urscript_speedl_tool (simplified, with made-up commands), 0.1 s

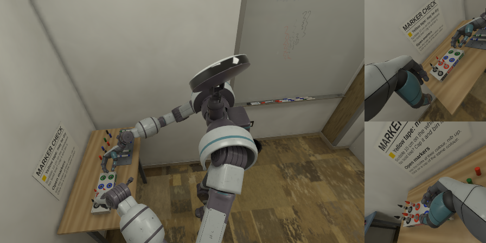R -549 1128 737, 9 34 -94, -96 29 2, 30, tips 21 33 153, 34 84 155, 9 83 155. L -417 1012 439, 0 100 0, 96 0 -29, 40, tips 21 -28 153, 34 -88 154, 9 -88 154. Base. Camera 2056, -3 69 72, 100 5 0

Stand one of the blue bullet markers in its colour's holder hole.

right: speedl(in_tool([-0.047, 0.002, -0.137, -0.29, -0.40, 0.54]), a=5)
right: rq_move(190)
right: set_thumb([0.000, 0.000, 0.000])
right: set_index([0.000, 0.000, 0.000])
right: set_middle([0.000, 0.000, 0.000])
left: speedl(in_tool([0.000, 0.000, 0.000, 0.00, 0.00, 0.00]), a=5)
left: rq_move(169)
left: set_thumb([0.000, 0.000, 0.000])
left: set_index([0.000, 0.000, 0.000])
left: set_middle([0.000, 0.000, 0.000])
set_base([0.000, 0.000, 0.00])
